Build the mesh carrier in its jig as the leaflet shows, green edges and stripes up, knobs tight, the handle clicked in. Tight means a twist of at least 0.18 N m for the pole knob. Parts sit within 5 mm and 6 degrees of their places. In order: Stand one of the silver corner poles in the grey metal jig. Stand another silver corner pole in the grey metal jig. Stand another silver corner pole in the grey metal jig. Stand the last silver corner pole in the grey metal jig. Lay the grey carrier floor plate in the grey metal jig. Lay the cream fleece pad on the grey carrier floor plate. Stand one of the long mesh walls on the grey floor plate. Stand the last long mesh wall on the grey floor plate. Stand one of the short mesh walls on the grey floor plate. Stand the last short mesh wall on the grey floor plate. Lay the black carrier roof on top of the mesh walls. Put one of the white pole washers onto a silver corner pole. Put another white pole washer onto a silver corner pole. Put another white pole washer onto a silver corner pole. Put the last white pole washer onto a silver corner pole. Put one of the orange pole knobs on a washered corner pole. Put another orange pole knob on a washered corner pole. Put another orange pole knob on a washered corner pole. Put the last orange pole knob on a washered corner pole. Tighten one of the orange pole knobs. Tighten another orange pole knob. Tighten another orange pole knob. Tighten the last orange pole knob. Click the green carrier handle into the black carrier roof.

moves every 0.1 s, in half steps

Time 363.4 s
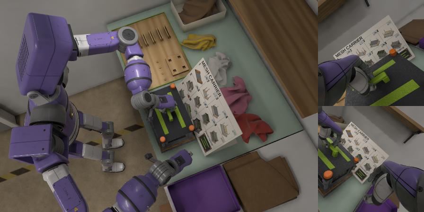C569 R508788294500600500581500559036t515521624i523572625m507573625r490540566e433725232 L495804357502600499407502464010t515465624i521441625m507441624r490456555e451749422

L502494504
L502494504
hold
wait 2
L501500502t504468485i499515494m498516492
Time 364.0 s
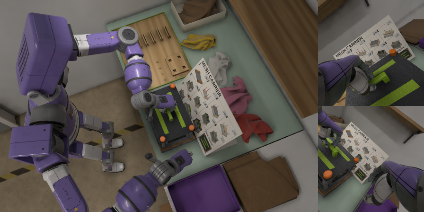C569 R508787294500600500581500559036t515521624i523572625m507573625r490540566e433725232 L495803358502600499407501464010t515465624i521441625m507441625r490456555e451749422

Lt501488496i500505498m499506497
L501498502t500501500i500499500m501500500
Lt500501500i500499500m501499500
L501498502t500501500i499498500m501498500
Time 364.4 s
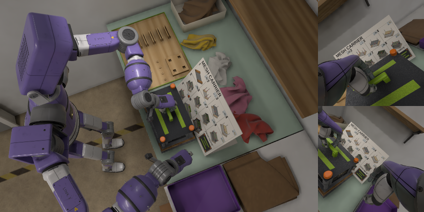C569 R508787295500600500581500559036t515521624i523572625m507573625r490540566e433725232 L495803358502600499407502464014t515468624i521439625m507439625r490456555e451749422

L501494502t500501500i500498500m500498500
L499486503t500506499i500494500m500494500r500501502
L500466504t500512499i501488500m500489500r500501505
L497448512500502500500t500512500i502489500r500501505
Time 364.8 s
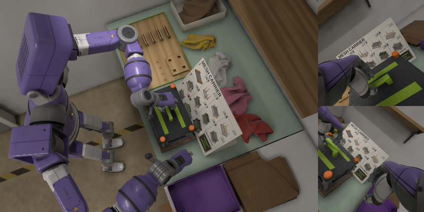C569 R508787295500600500581500559036t515521624i523572625m507573625r490540566e433725232 L495798359502600499407502464030t515476624i522431625m507431625r490458559e451747423

L488444538500506500500t500507500i502494500r500501505
L481450567501510502500t500502501r500501505e473464575
L475462589501512502500m499499500r500501504e455462592
L470472596501512502500t500499500r500501504e439468596
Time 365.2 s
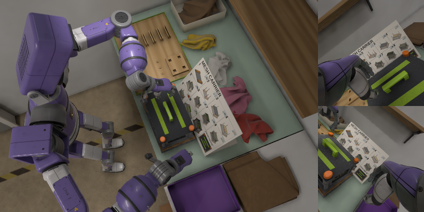C569 R508787295500600500581500559036t515521624i523572625m507573625r490540566e433725232 L491788374502600499404502471039t515481624i523427625m507427625r490459564e445740437

L468474597501514502500t500499500r500501502
L470478591502514504500
L476480576501510502500
L482486554501506502500
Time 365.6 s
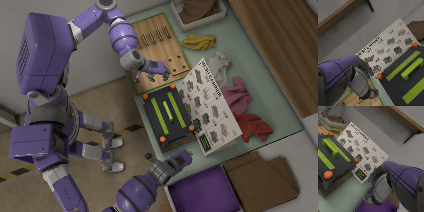C569 R508787295500600500581500559036t515521624i523572625m507573625r490540566e433725231 L485784391501600500402501479038t515480624i523427625m506427625r490460566e429735455

L490494528
hold
L500500500500500500500
hold
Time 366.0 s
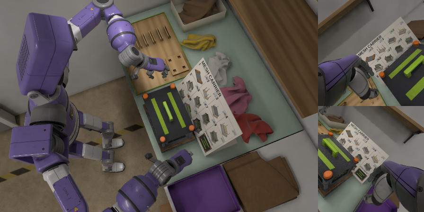C569 R508787294500600500581500559036t515521624i523572625m507573625r490540566e433725231 L484783394501600500402500480038t515480624i523427625m506427625r490460566e426734458

L500500500
hold
hold
hold
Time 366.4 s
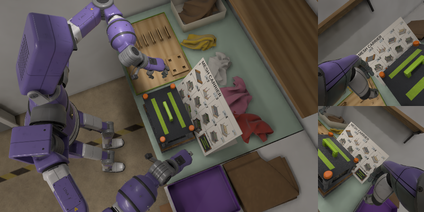C569 R508787294500600500581500559036t515521624i523572625m507573625r490540566e433725232 L484783394501600500402501480038t515480624i523427625m506427625r490460566e426734458

hold
hold
hold
hold
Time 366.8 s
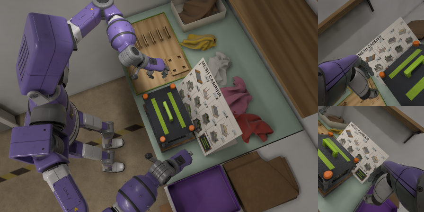C569 R508787295500600500581500559036t515521624i523572625m507573625r490540566e433725232 L484783394501600500402500480038t515480624i523427625m506427625r490460566e426734458

done
